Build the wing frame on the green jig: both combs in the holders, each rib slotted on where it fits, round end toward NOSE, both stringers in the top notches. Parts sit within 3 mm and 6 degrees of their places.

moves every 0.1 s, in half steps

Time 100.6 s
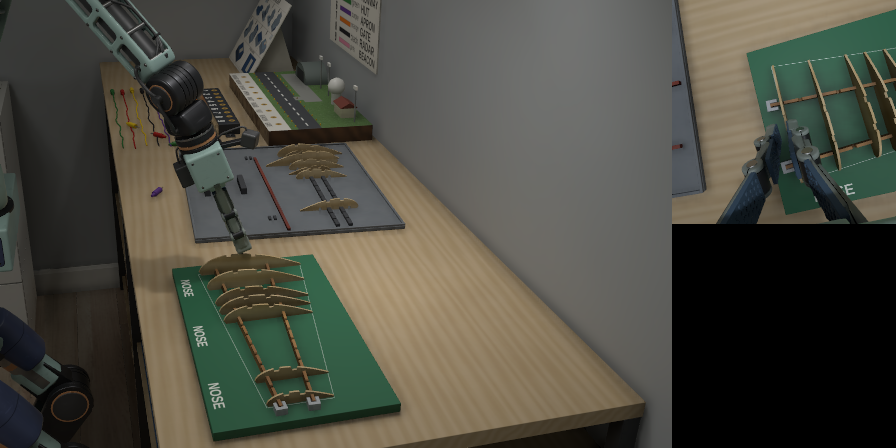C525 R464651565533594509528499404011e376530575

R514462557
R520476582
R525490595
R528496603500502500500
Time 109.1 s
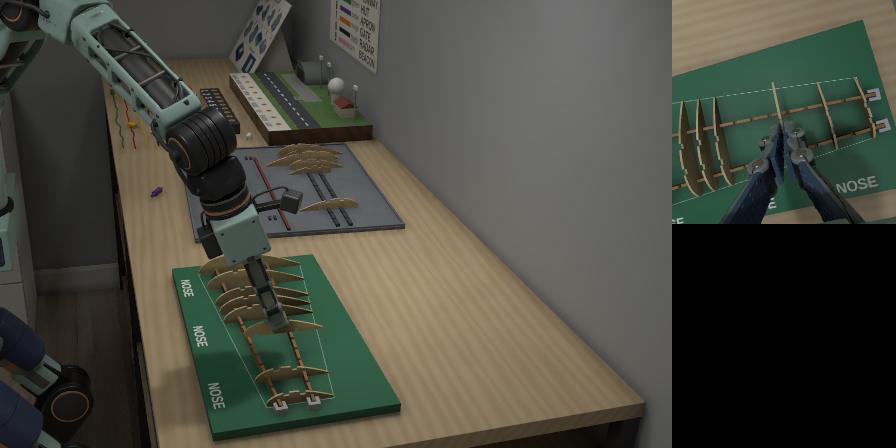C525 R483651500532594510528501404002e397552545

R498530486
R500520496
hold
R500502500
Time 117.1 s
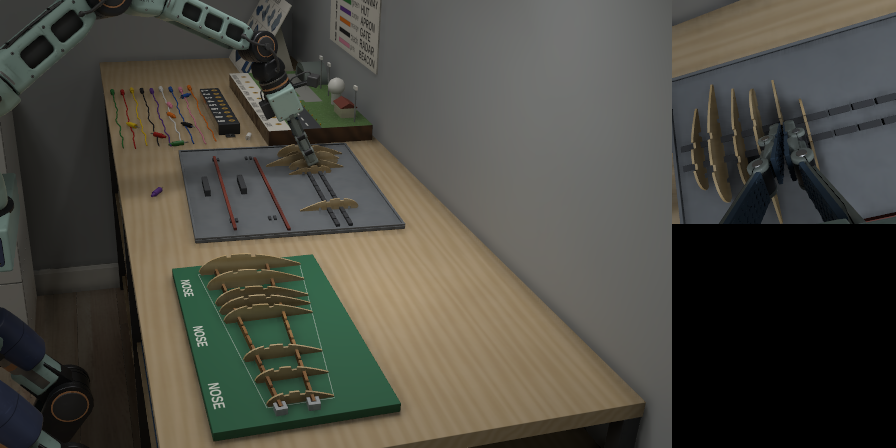C525 R490662693541590511523501403002e393566640

hold
R500492500
R500478500
R500460496
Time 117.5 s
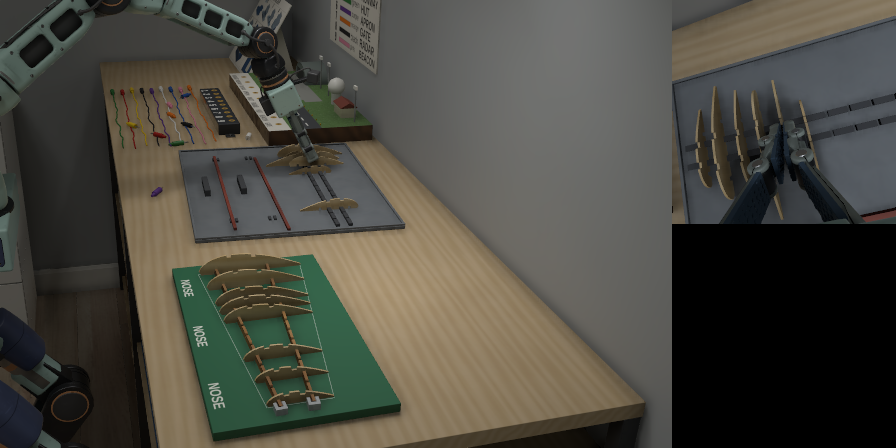C525 R490658693541590511523501403002e393565639

R499446488
R498446466
R497456435
R496472408
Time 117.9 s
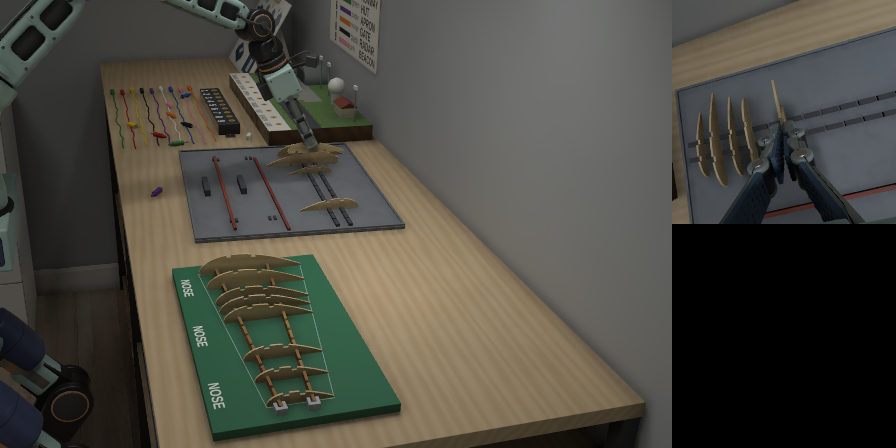C525 R490648683542590512523502403002e390557633

R493484396499500502500
R493490391
R493492391
R493494391499498502500
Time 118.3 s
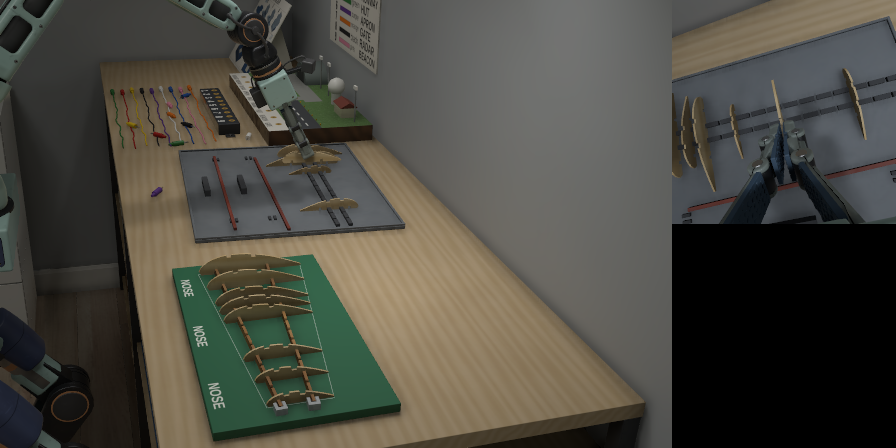C525 R488646660541590512524502403002e387546620

R494494389
R494496389
R495496392
R495496392
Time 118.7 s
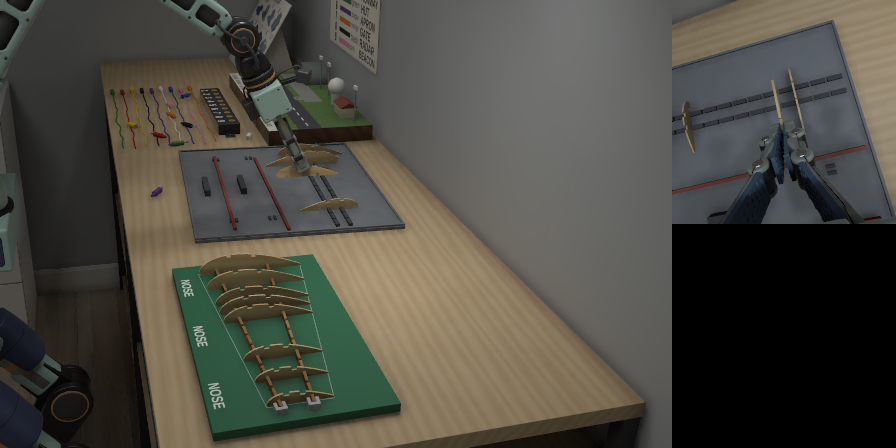C525 R487645636541590512524502403002e385538607

R494496387497498501500
R493498391
R495498392
R495498392
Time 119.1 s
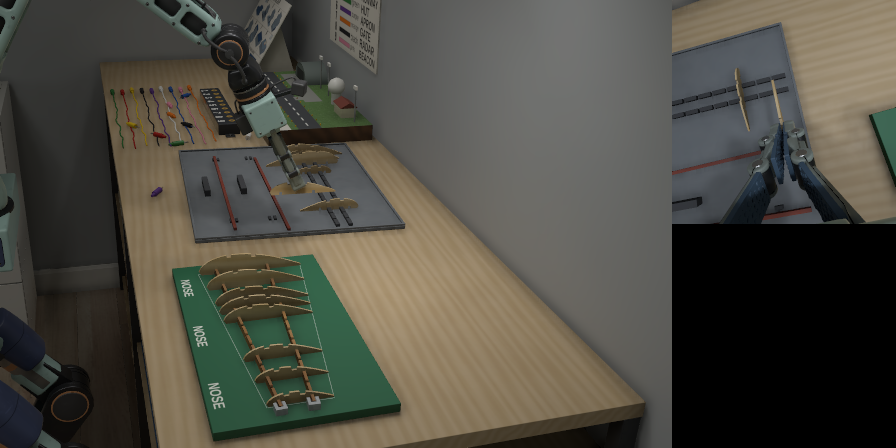C525 R485644612541591512525501403002e383534595

R494498394
R494498389500498500500
R494500389
R494502389
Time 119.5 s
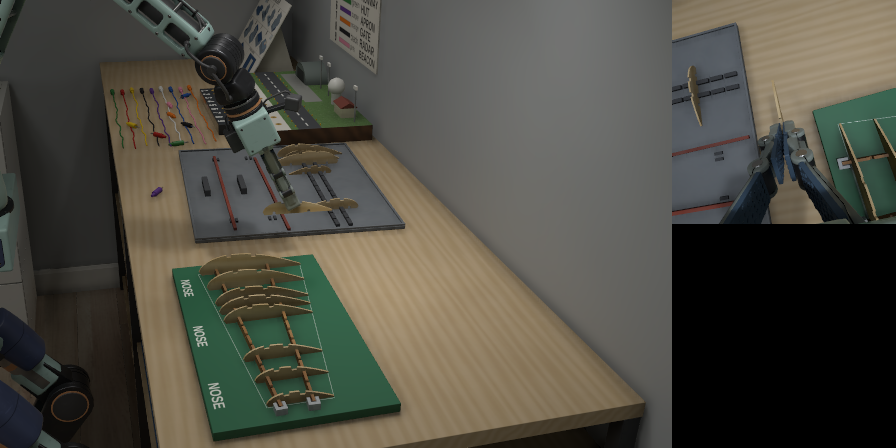C525 R483644587541590512526501404002e382533584

R495502392497500501500
R495502392
R494502389
R493502391500500500500
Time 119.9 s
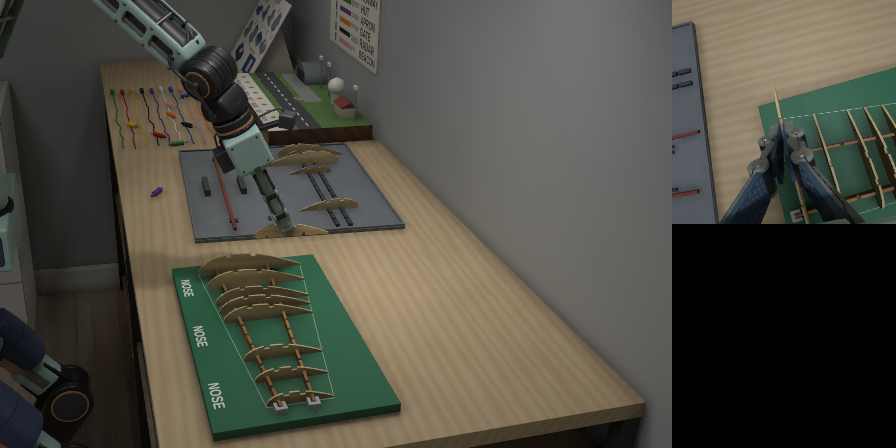C525 R482645564540591512527500404002e382533575

R494504389500498500500
R495504390e513512462
R495504392
R494506389498500499500
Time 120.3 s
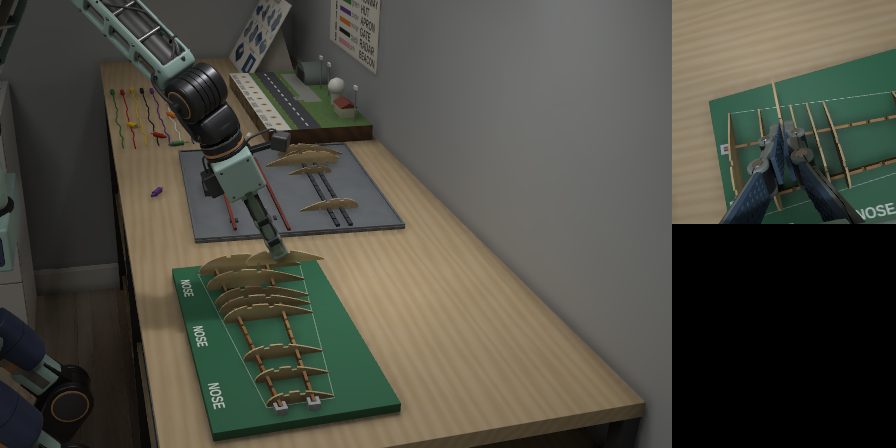C525 R480645540540591512528500404002e385536566

R494506387
R495508396
R494514403
R495524419
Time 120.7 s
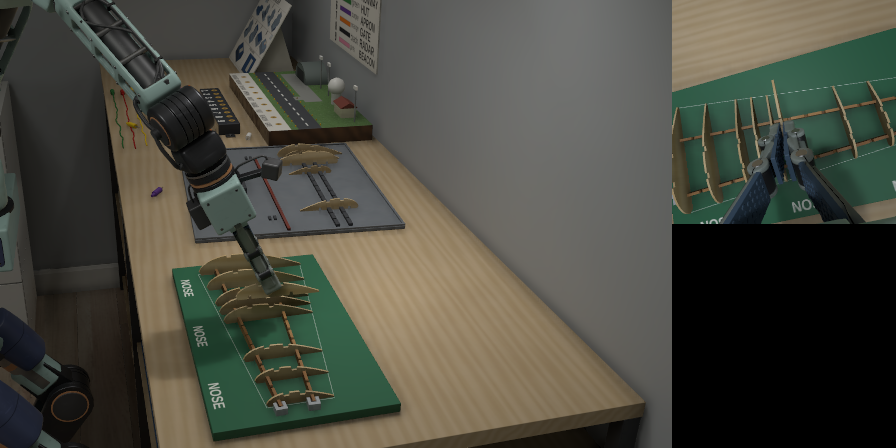C525 R479648518540591512528500404002e388541555

R498534442
R499536464
R499530484498500499500
R499518497
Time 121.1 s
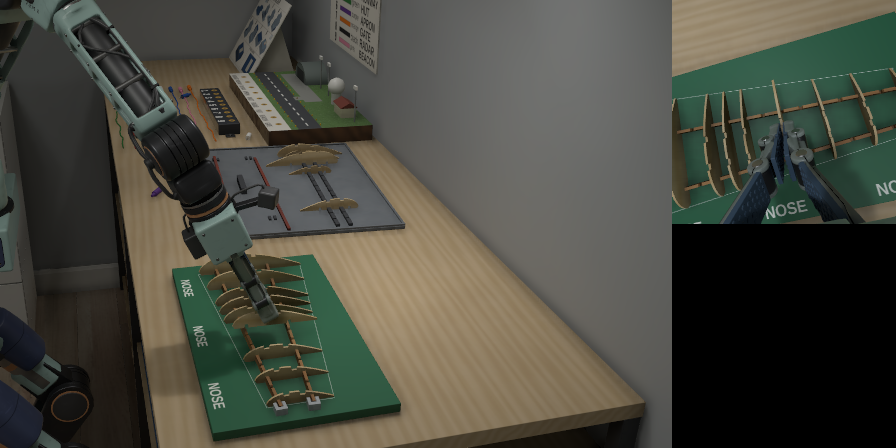C525 R479654511540591512528500404002e391545549

R500508500
hold
hold
hold
R500504500
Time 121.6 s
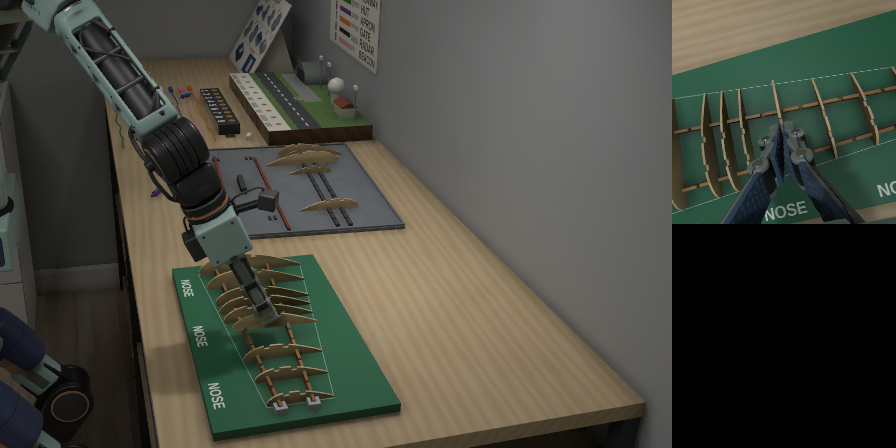C525 R479655511540591512528500404002e391546548

R501508498
R501512498
R500512500
R500512500
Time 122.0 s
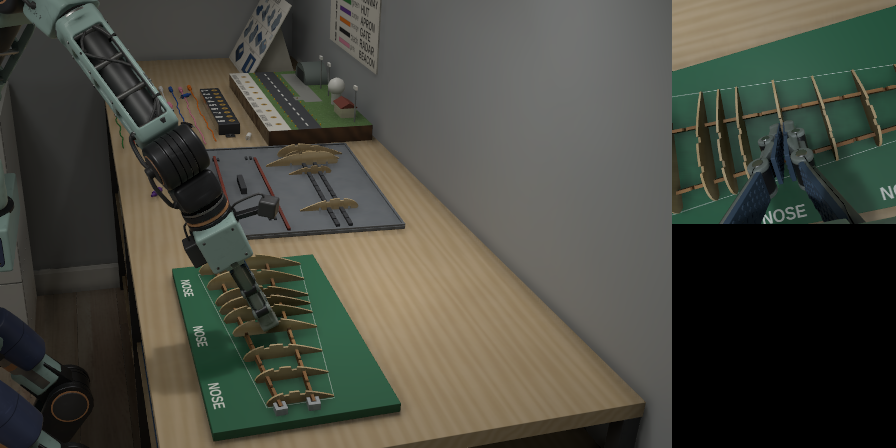C525 R479658511540591512528500404002e392547548

R500512500
R500510500
R500508500
hold
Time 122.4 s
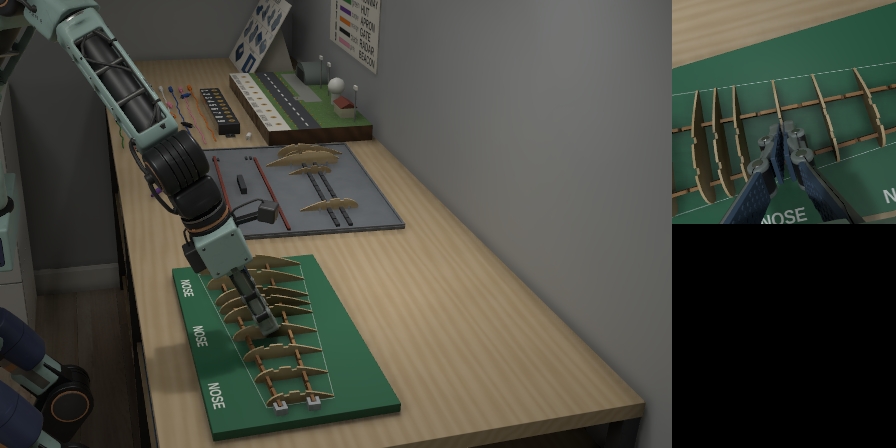C525 R479660511541591512528500404002e392547547

hold
hold
R500502500502498501514
R500502500502498501505
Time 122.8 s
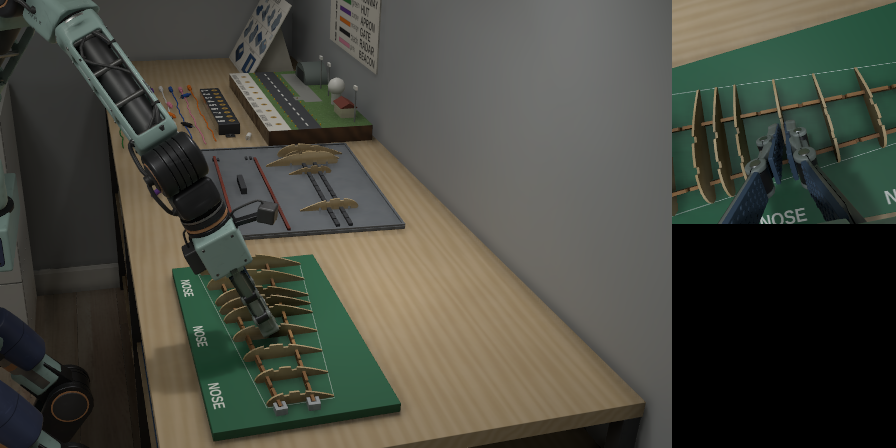C525 R479660511541590513529501404011e392548546

R500500500499500502500
hold
R500492500
R501480498
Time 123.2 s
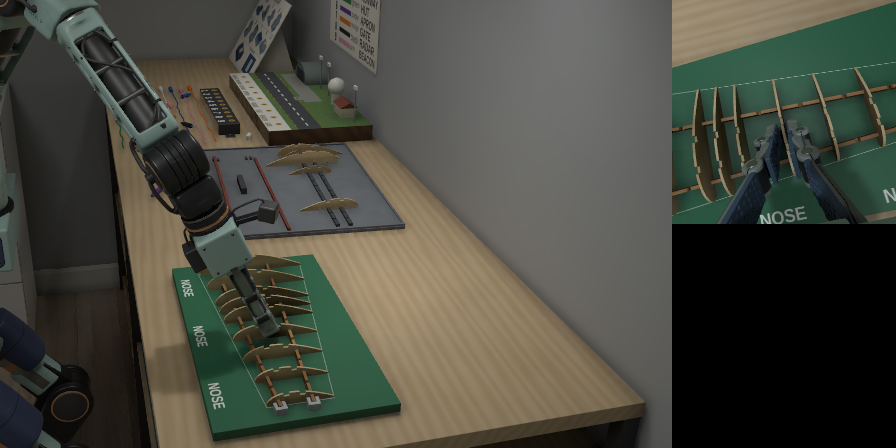C525 R479659511540591512529500404011e392547547

R502462510498498499500
R501450527498494499500
R502454554495488497500
R504470579490478498500
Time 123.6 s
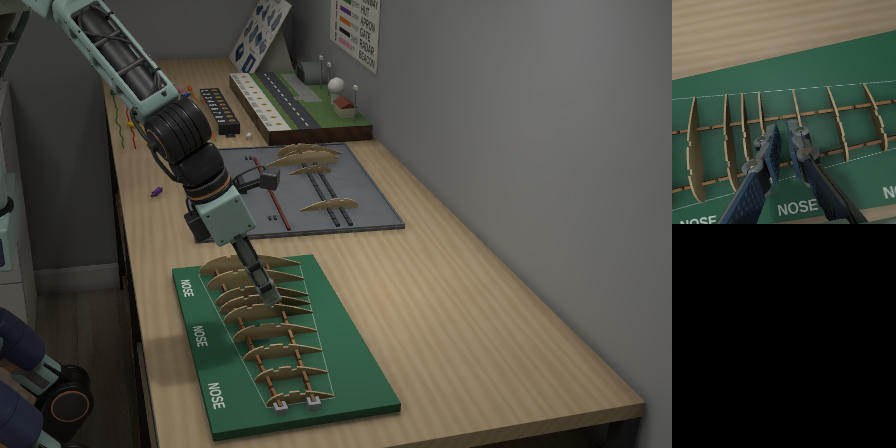C525 R479650519541591512535497406011e389542552

R506484602486470496500
R506492611485466495500
R505498610483462494500
R505500610480458495500
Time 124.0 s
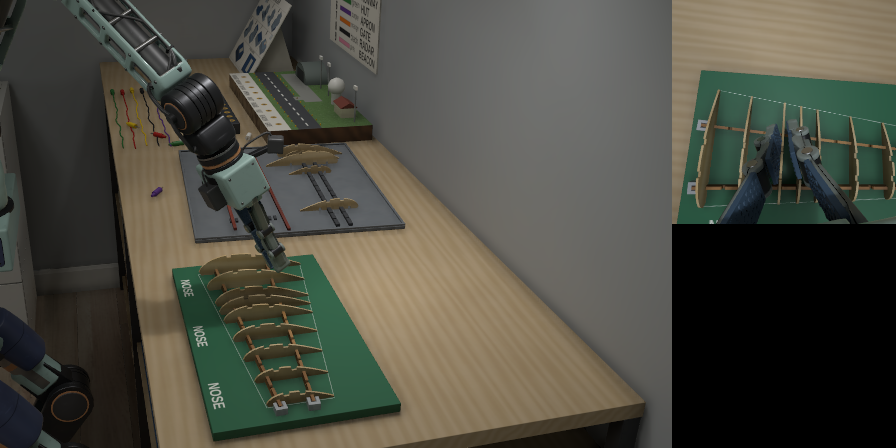C525 R480648543541591511558484420011e385537562

R505498610480454495500
R506498613480452495500
R506498611478450494500
R506498613477448494500
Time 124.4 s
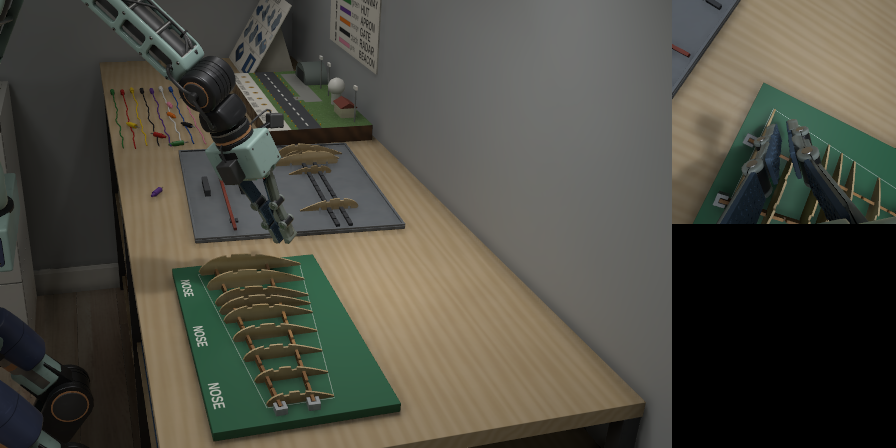C525 R482648567540591511581470450011e383534570

R506498611476446491500
R506498613476444491500
R505498610475444493500
R506496611475442493500
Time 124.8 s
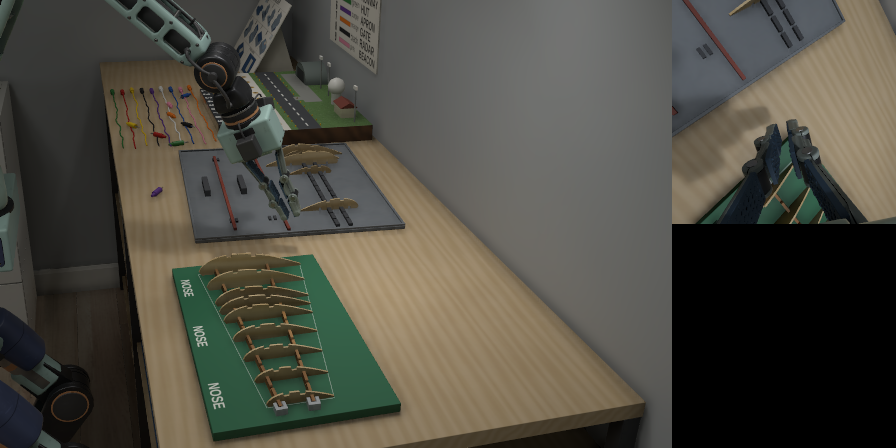C525 R483647591541591510591459494011e383533578

R506498611475442493500
R506498613475442493500
R506498613473442492500
R506496613473442492500e513510548
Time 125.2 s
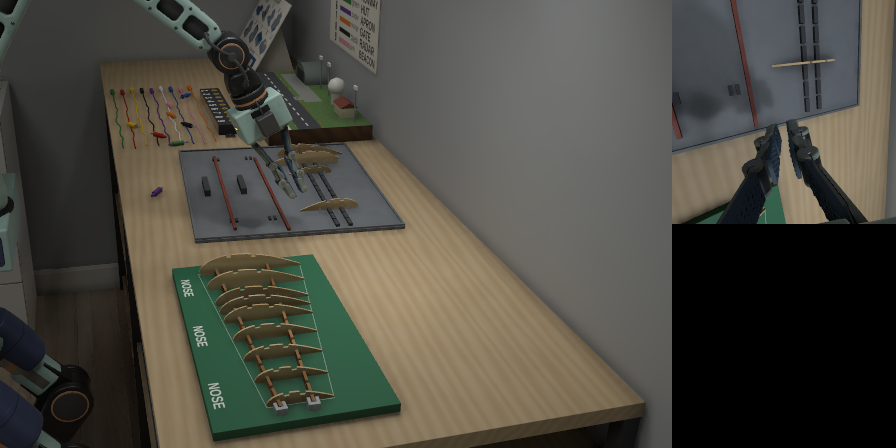C525 R485647615541591510581458541011e385535586

R504498612475442493500e518514548
R506498613475442493500
R506498613475442493500
R506498613475446493500
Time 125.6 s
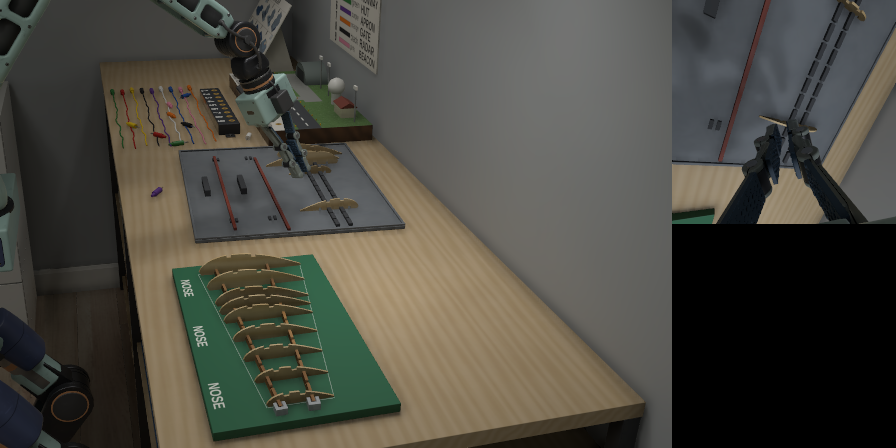C525 R486646640541591510552468579011e389538596

R506498611477448494500
R505498610478450494500
R506498611479450493500
R506500611481454493500
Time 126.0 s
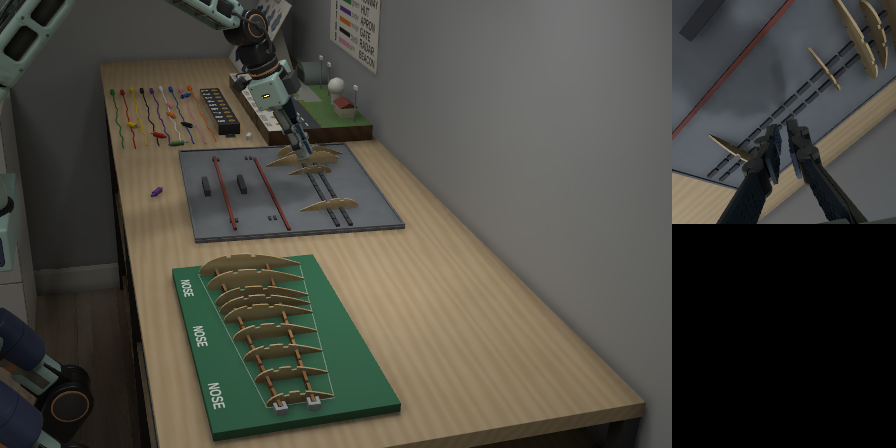C525 R487646664541591510518482597011e396545606

R506500613481456493500
R506500613483460494500
R505500608485464495500
R505506604486468496500
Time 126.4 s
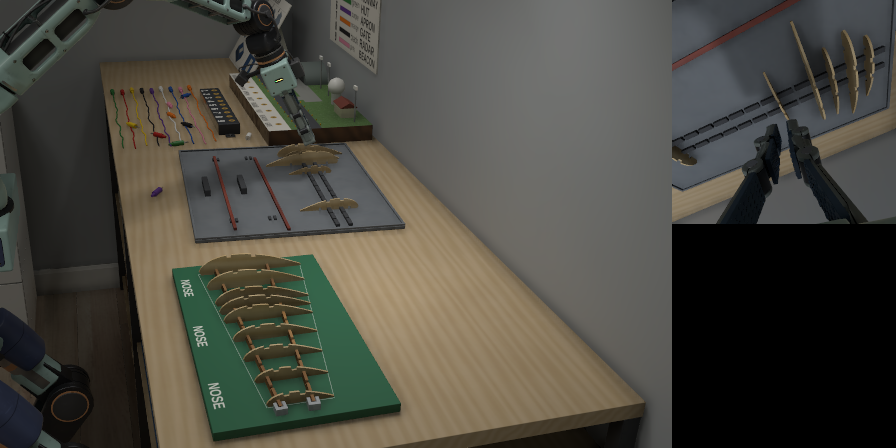C525 R489646687541591509489495599011e402556618

R506516584489476495500
R503526565493482497500
R502530543497490497500
R502528519501496498500
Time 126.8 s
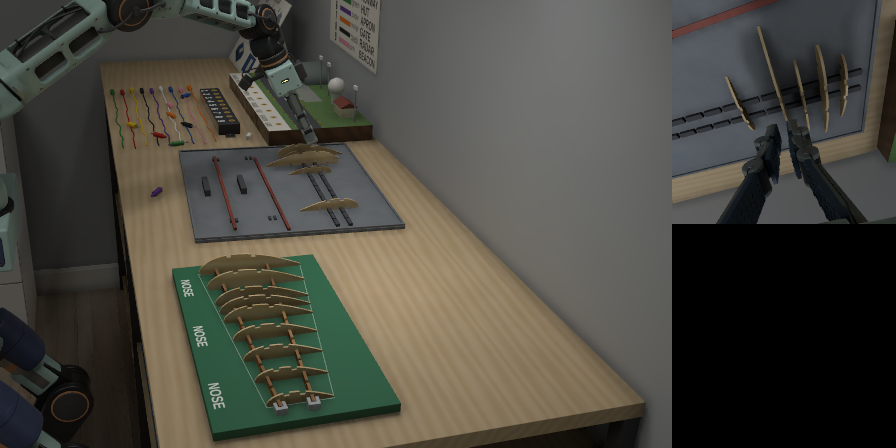C525 R489651700542591509478500598011e405567628

R501520507
hold
hold
hold
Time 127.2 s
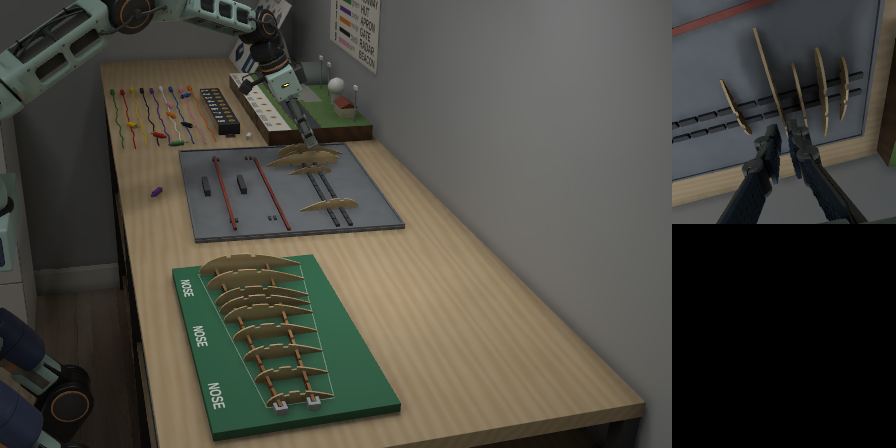C525 R489653700542590510478500597011e405568629

hold
R497508501
R497516501499500497500
R497522501
R499524502500500500500
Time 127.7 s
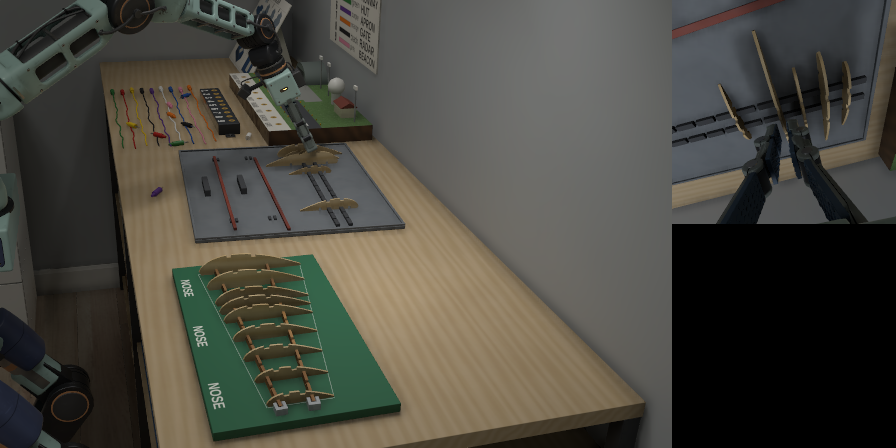C525 R489656701543590509478501597011e405568629

R500522500
R500516500
hold
R501502498
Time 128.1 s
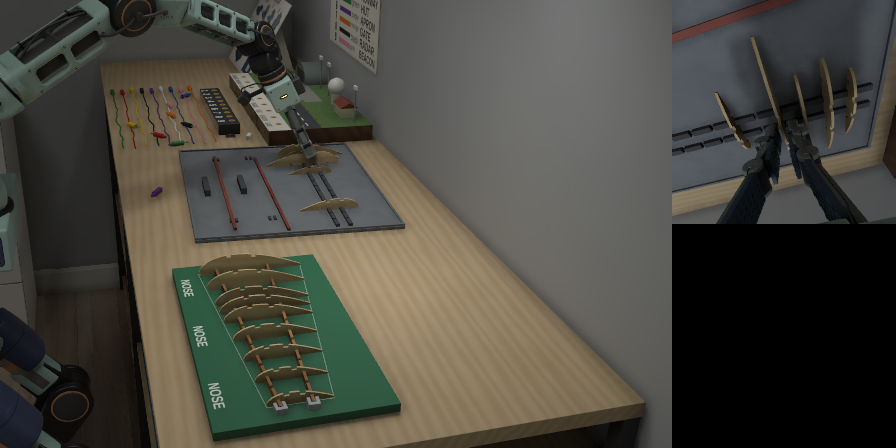C525 R489659701542590509478500597011e406570630

hold
hold
R500500500500500500489
hold
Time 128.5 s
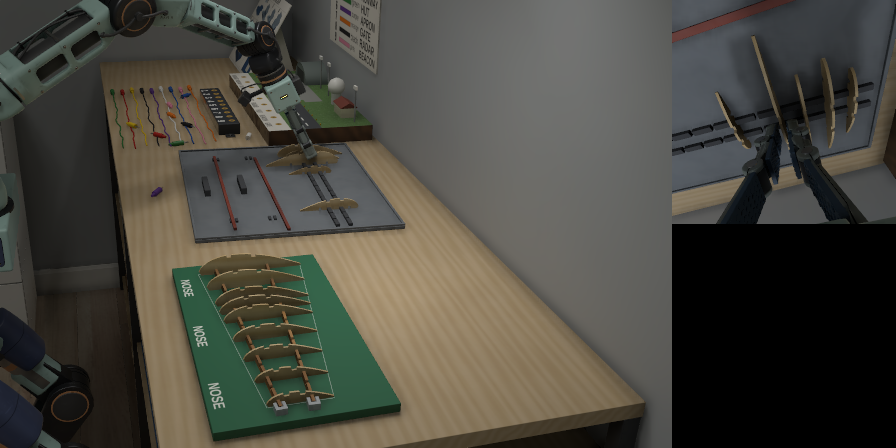C525 R489660700542590509478500597009e406570630

hold
hold
hold
hold
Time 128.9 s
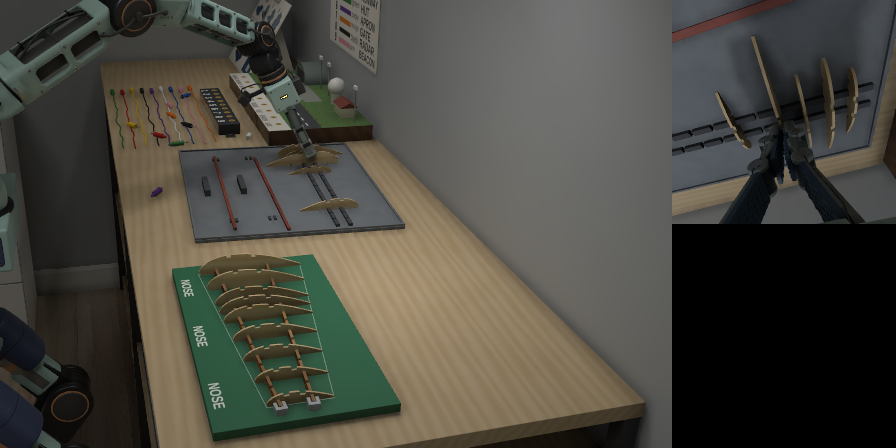C525 R489660700542590509478500597002e406570630

R500498500
R500486500
R500472500
R499454493502502501500
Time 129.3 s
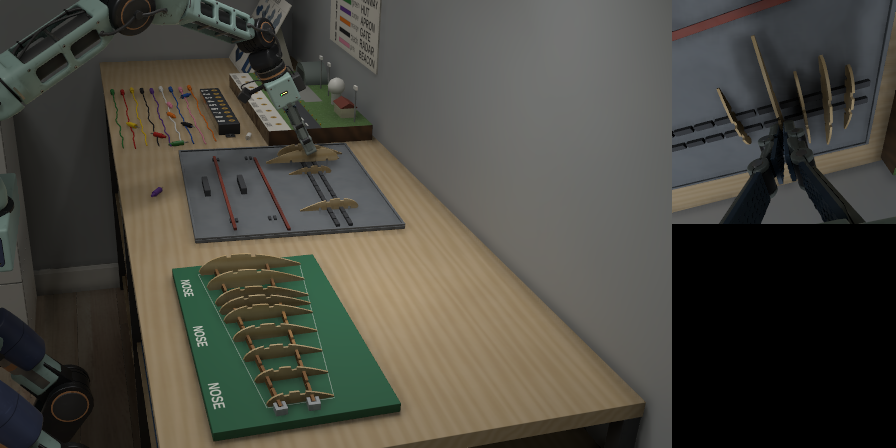C525 R489657700542590509478500597002e405569629

R498444481503506503500
R493444453506516507500
R489452427508528510500
R486464406510538516500
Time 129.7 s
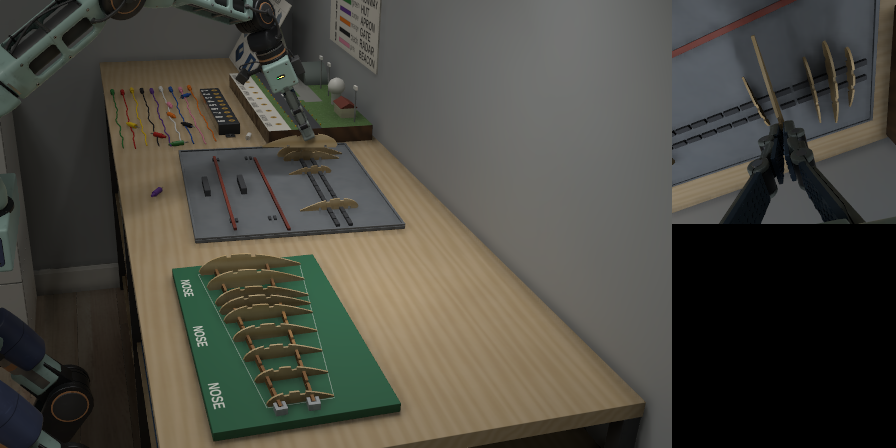C525 R488645691540591509489495599002e403559622

R485474398513546519500
R484482396514554522500
R485484394513558524500
R484486400512560523500
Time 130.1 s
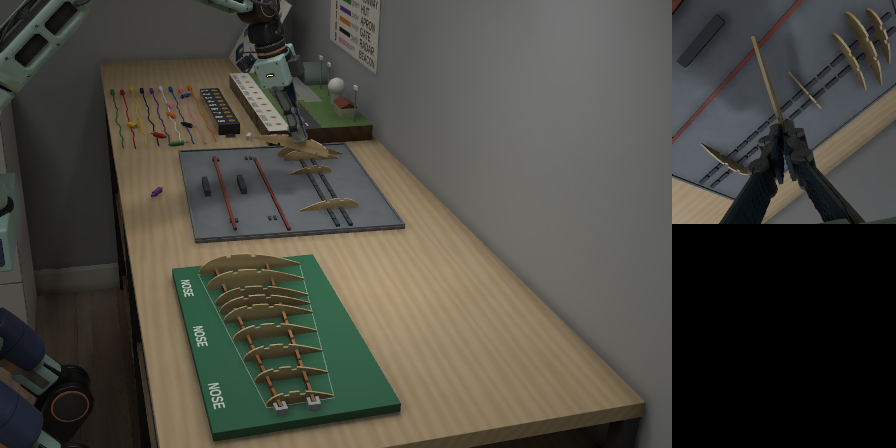C525 R484641669529596506529485595002e400550609

R486488406510562522500
R485488407507564523500
R488492411505562522500
R488492411503564521500
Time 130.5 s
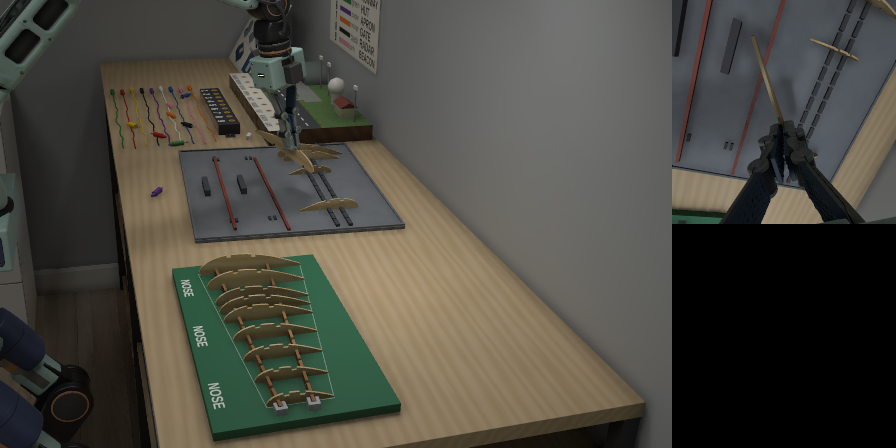C525 R481638651517598503565486575002e398546602

R487494413502564521500
R487496417499562517500
R488496420496562518500
R487498417496564518500
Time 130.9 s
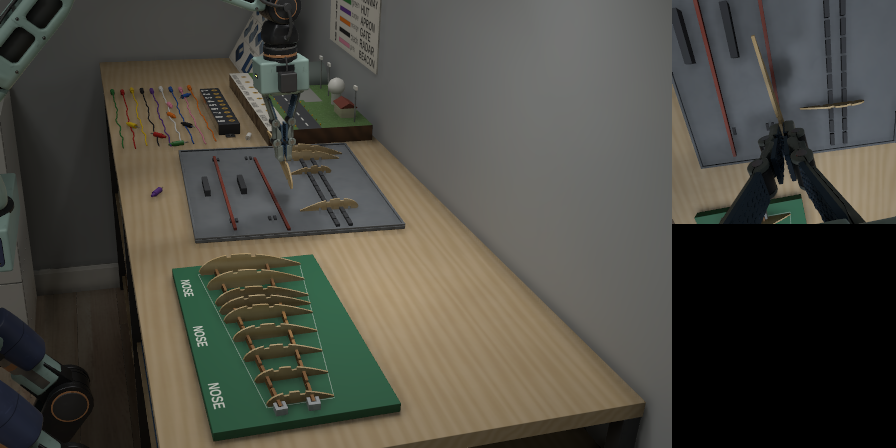C525 R478637630502600499595498530002e399545597

R489500418494564517500
R488500415491562516500
R488500415488562517500
R487504413486564516500
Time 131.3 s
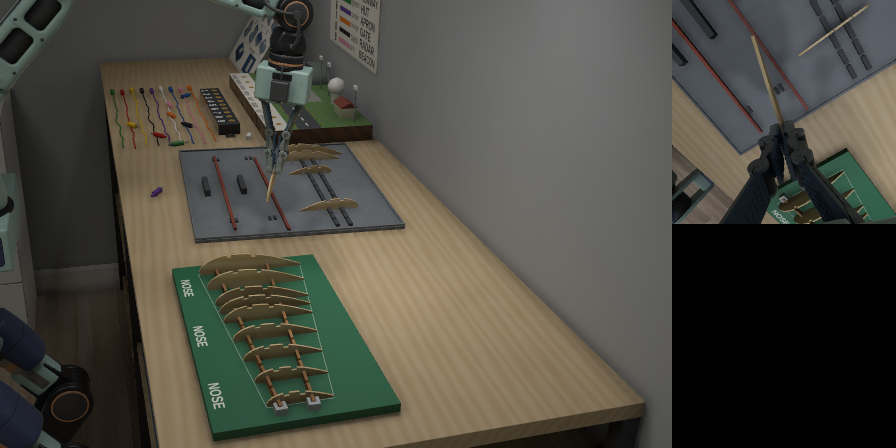C525 R475637612489599496598510482002e401546594

R487506413484562515500
R485506412483562514500
R485508407481562513500e521518492
R486510401481560513500e524520491
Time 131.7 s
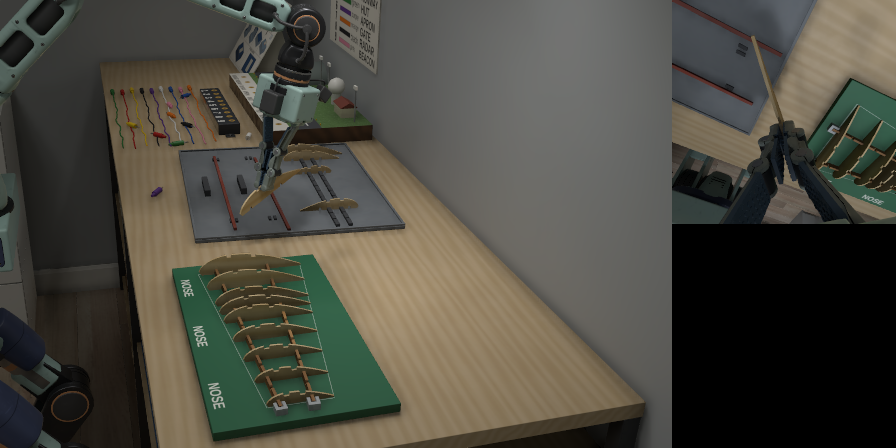C525 R472638593476597492577514438002e404549591

R486512397478558514500e526524486
R486514397477554512500e525524479
R485518398476548509500
R486526406479540508500
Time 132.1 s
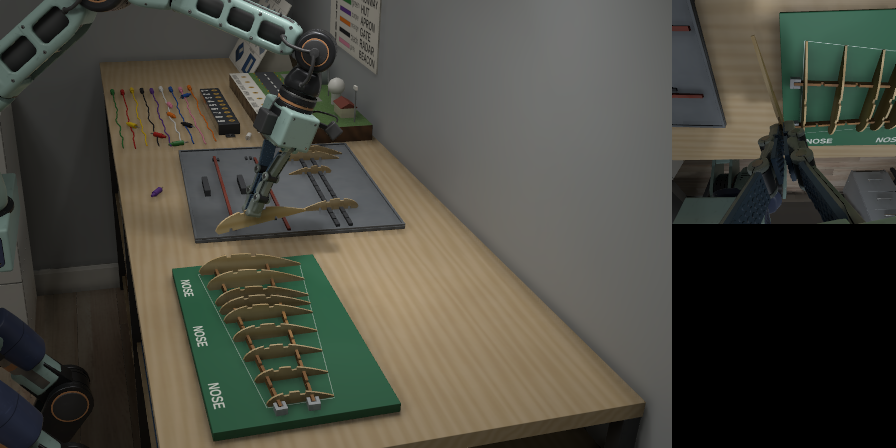C525 R469641571464593490544508411002e410554587

R488534415484532506500
R492542441489520504500
R494544469493510501500
R497538488
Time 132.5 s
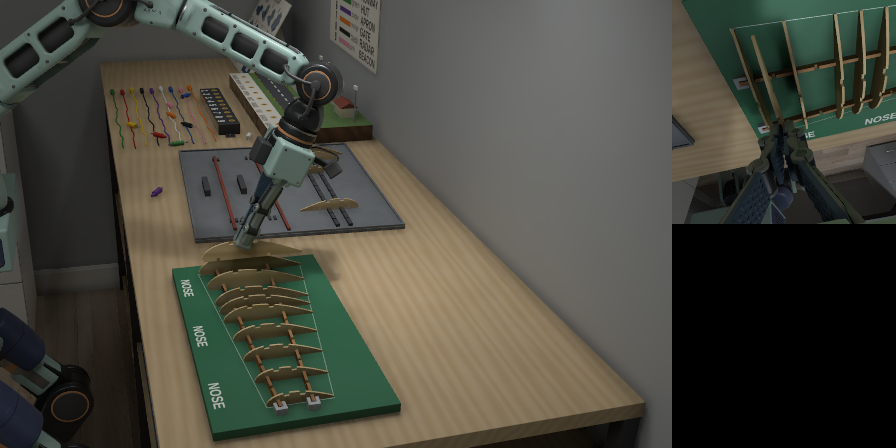C525 R467650557458590489528501404002e414559583

R500528496
hold
hold
R500500500
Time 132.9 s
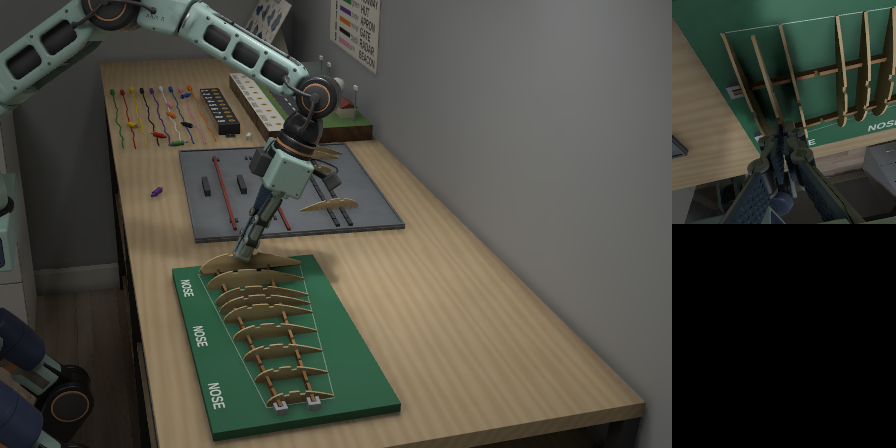C525 R467653557459590488528500404002e415560583

hold
R500502500
R501504503
R503508503502500501500
R502510501
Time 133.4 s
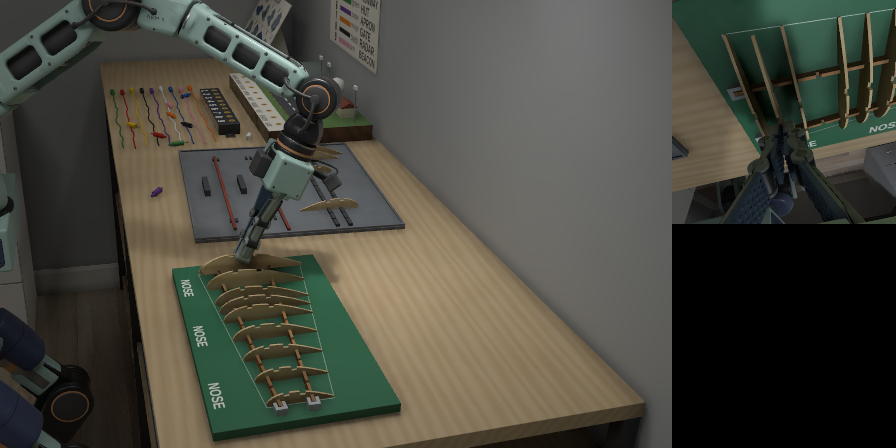C525 R467654557459590489528501404002e416560583

R501512498
R500512500
R499512502
R500510500
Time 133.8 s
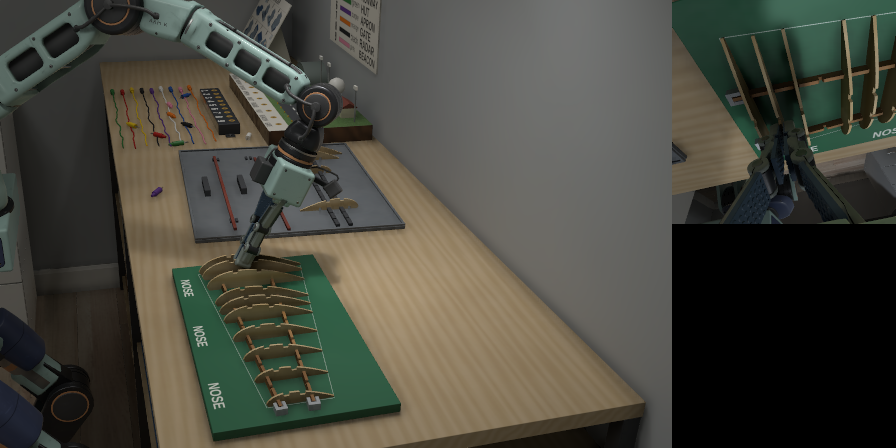C525 R467657557458590489528501404002e416562583

R500508500
hold
hold
R500502500500500500514
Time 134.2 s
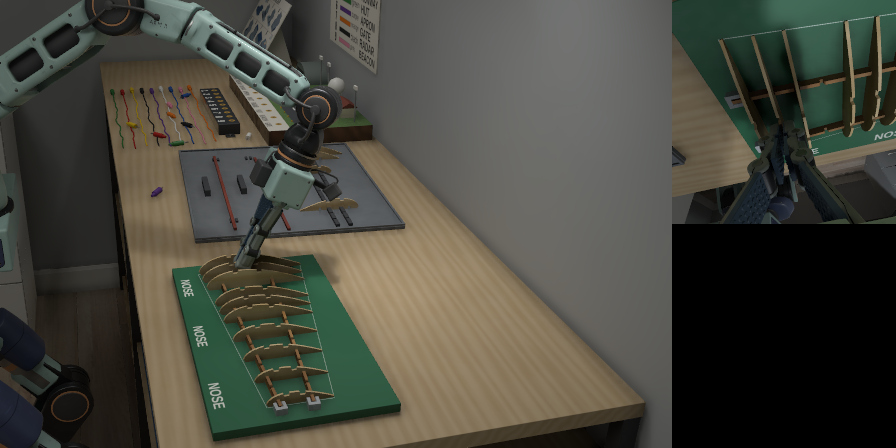C525 R467658557459590489528501404002e417562583

R500502500500500500503
R500498500
R500486500
R501470503
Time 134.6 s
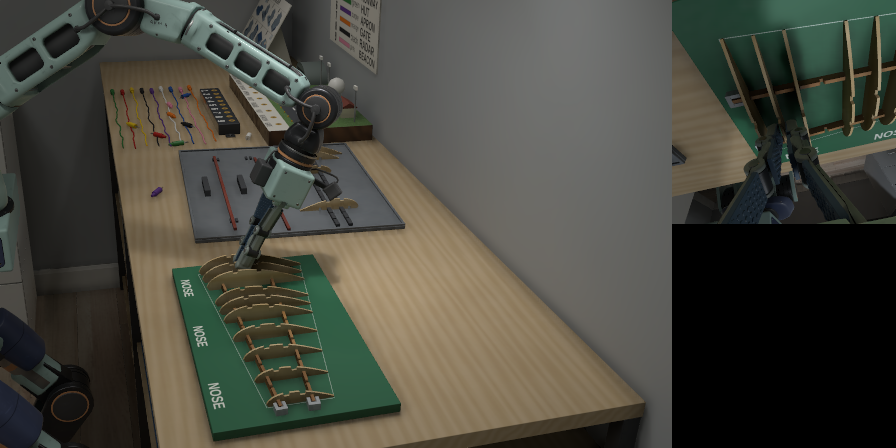C525 R467657557458590489528501404008e416561583

R502456514501500498500
R505450533500500496500
R508460565502500492500
R509476590502500490500
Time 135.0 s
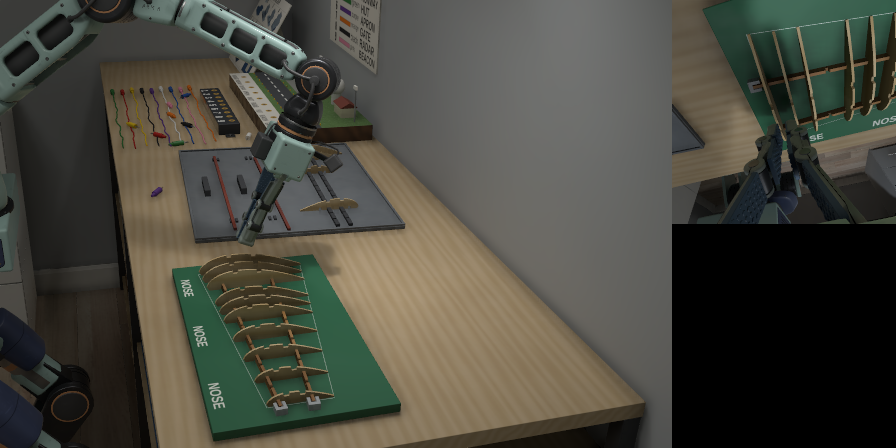C525 R468647564462592489528501404008e412556586

R513490605504500486500
R514498610505502485500
R513500611506502483500
R513500611505502480500
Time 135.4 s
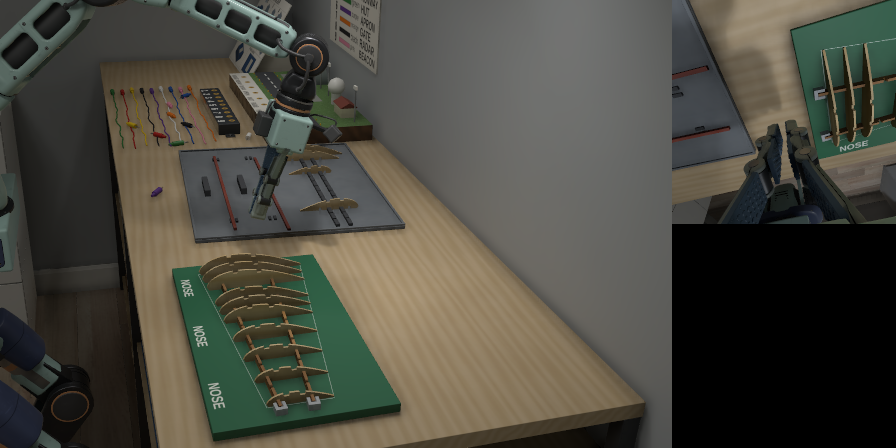C525 R471646588473596492527500404008e407552594

R514500610506502478500
R513500611506500478500
R515500612506500477500
R514500610506502477500
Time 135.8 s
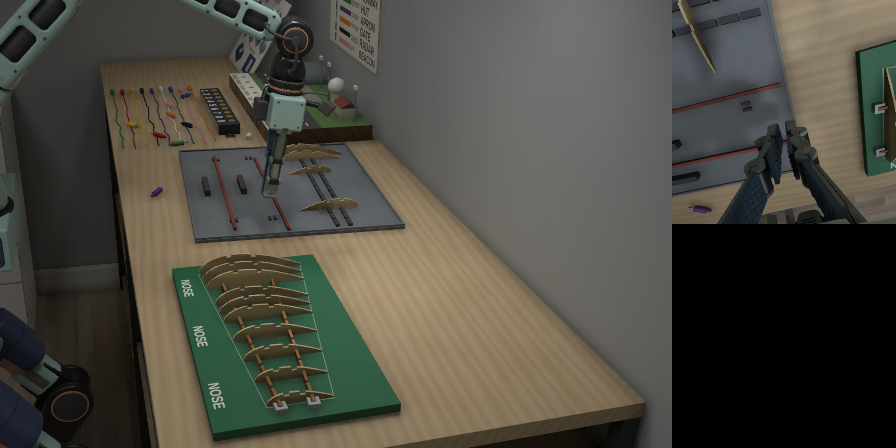C525 R474646612488599496527499404008e401547602

R514500610509502476500
R515500610507502475500
R514498610507502475500
R514500610507500475500
